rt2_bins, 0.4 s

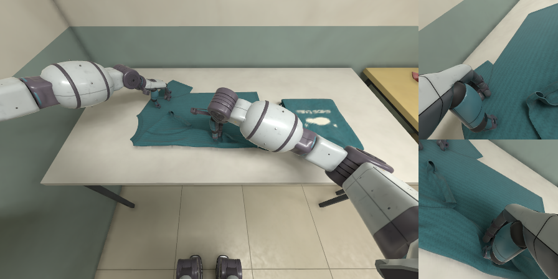R 615 -30 827, -29 5 -96, 95 -15 -29, 10, tips 21 43 153, 30 73 155, 6 73 154. L 850 260 823, 2 -1 -100, -83 55 -3, 49, tips 21 -23 154, 30 -93 155, 6 -93 154. Base. Head 0 56. Camera 182 0 1437, 56 0 -83, 0 -100 0

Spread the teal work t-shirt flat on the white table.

0 124 133 128 128 127 126 232 128 128 128 127 128 127 128 128 128 125 132 127 128 129 126 145 128 128 127 128 128 128 128 128 128 128 128 128 128 128
